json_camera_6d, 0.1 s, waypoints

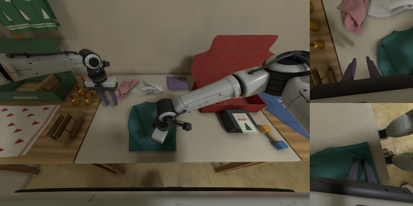R 36 190 532, 0 65 76, -44 69 -58, 20. L -245 1 587, 0 64 77, 100 1 0, 39. Base. Head 0 50. Camera 551, 0 -64 -77
{"right": {"position": [0.036, 0.190, 0.532], "rotation": [0.896, 0.338, -0.287, -0.443, 0.685, -0.578], "gripper": 0.020}, "left": {"position": [-0.245, 0.001, 0.587], "rotation": [0.008, -0.766, 0.643, 1.000, 0.007, -0.003], "gripper": 0.039}, "base": [0.000, 0.000, 0.000], "head": [-0.001, 0.871]}

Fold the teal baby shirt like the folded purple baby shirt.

{"right": {"position": [0.032, 0.196, 0.526], "rotation": [0.893, 0.348, -0.285, -0.450, 0.679, -0.580], "gripper": 0.027}, "left": {"position": [-0.245, 0.001, 0.587], "rotation": [0.022, -0.769, 0.639, 1.000, 0.022, -0.008], "gripper": 0.039}, "base": [0.000, 0.000, 0.000], "head": [-0.002, 0.870]}
